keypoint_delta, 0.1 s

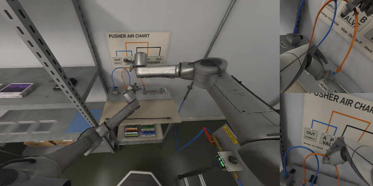R -74 397 684, -34 91 25, 5 -25 97, 0, tips 18 45 135, 19 56 136, 7 48 68, -11 47 60. L -9 563 645, 68 45 58, 71 -18 -68, 13, tips 15 -30 134, 16 -72 136, 7 -47 80, -11 -43 72. Base. Head 3 44. Camera 669, 0 70 72, 100 0 0

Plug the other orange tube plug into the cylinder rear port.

R500500500t502515495i501485494m500500500r500500500 Lt500501500i500500500m500500500r500500500 B500500500
